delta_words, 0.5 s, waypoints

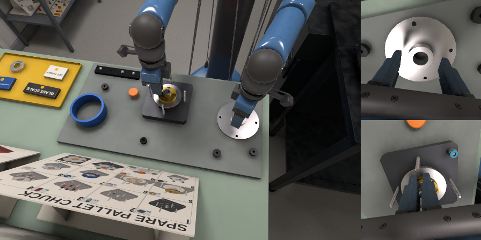R -79 573 408, 0 100 0, 19 0 98, 10. L 180 604 329, 0 100 0, -53 0 -85, 65. Base. Camera 659, -1 89 46, 100 1 0

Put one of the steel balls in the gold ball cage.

R down 8 tipaway 0 open 15 L right 0 B500500500
